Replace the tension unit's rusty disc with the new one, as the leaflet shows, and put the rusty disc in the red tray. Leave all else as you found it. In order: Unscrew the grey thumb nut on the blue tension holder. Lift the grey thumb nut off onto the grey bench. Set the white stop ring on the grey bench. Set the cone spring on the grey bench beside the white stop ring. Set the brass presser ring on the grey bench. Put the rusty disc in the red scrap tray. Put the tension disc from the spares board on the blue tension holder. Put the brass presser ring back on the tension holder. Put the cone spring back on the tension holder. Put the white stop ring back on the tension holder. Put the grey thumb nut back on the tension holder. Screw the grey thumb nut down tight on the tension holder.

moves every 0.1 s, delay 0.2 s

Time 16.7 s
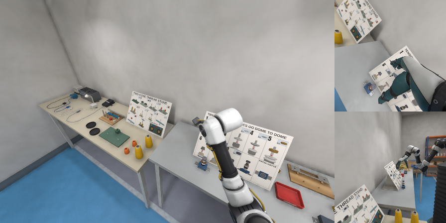C535 R547618363500600500510500599096t515488623i521606624m504606625r487607622l472604602e560627286 E485535

hold
E498502
E483516
E458538
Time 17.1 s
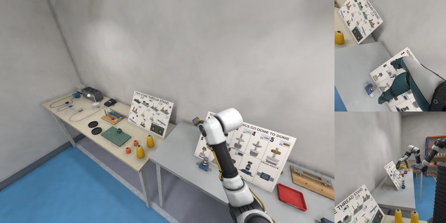C535 R547618363500600500510500600096t515488623i521606624m504606625r487607622l472604602e559627287 E485535

E437556
E434558
E453541
hold
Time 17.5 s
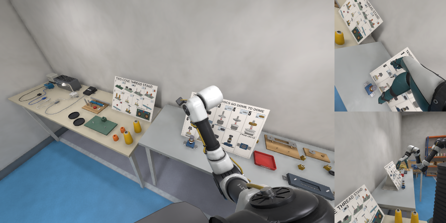C544 R524615371500600500493500600096t515488623i521606624m504606625r487607622l472604602e549624298 E475544

hold
hold
hold
hold
